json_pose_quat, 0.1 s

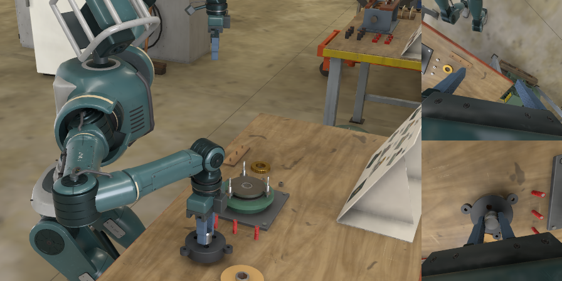R 331 -349 58, 0 0 -100, 38 93 0, 29. L 326 327 295, 0 0 -100, 0 100 0, 110. Base. Camera 371 -1418 822, -3 90 -44, 100 4 2
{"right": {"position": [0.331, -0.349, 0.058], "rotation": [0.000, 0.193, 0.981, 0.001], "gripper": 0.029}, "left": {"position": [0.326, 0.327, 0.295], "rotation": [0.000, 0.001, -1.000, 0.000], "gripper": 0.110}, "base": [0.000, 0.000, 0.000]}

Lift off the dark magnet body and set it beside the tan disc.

{"right": {"position": [0.331, -0.349, 0.052], "rotation": [0.000, 0.192, 0.981, 0.000], "gripper": 0.000}, "left": {"position": [0.326, 0.328, 0.295]}}
